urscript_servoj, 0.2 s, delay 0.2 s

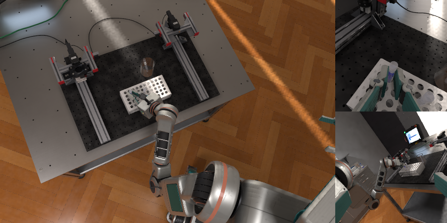R joints 27 27 -5 120 -95 94 -43, 428 -106 351, -7 99 -7, 92 4 -39, 144. L joints -8 17 34 130 133 108 0, 375 692 96, 33 72 -61, 91 -42 0, 12. Torso joints 304. Camera -19 539 1300, 30 -3 -95, 33 -93 13
servoj([0.4744, 0.4760, -0.0789, 2.0997, -1.6632, 1.6440, -0.7591]) # right
rq_move(0) # right
servoj([-0.1321, 0.2908, 0.5966, 2.2708, 2.3269, 1.8933, -0.0015]) # left
rq_move(234) # left
set_torso([0.304])

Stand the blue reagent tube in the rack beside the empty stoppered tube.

servoj([-0.0980, 0.3613, 0.5989, 2.3128, 2.2823, 2.0523, -0.0886]) # left
rq_move(239) # left
